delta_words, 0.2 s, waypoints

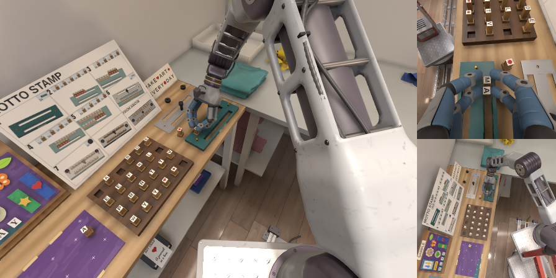R -38 543 487, -33 81 -49, -83 1 56, 12, tips 18 -14 147, 18 14 146, -18 15 146, -18 -14 147. Base. Head 2 52. Camera 578, 0 79 61, 100 0 0

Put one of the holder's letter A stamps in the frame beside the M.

R down 1 tipaway 1 open 9t500496500i500505500m500503499r500496499 B500500500 E501500
